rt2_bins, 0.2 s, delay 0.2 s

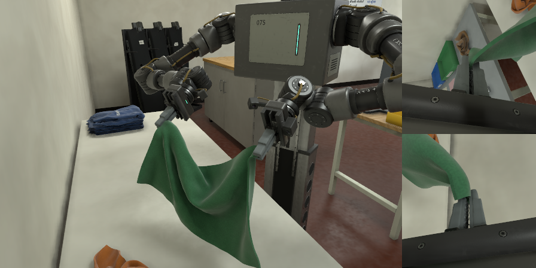R 569 -148 1166, 87 -1 -50, 50 0 87, 4. L 569 185 1164, 87 0 -50, -50 -1 -86, 3. Base. Camera 1108 460 1446, -71 -60 -36, -63 77 -2

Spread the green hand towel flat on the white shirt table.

0 128 127 129 128 128 128 255 129 128 128 128 128 128 250 112 129 106
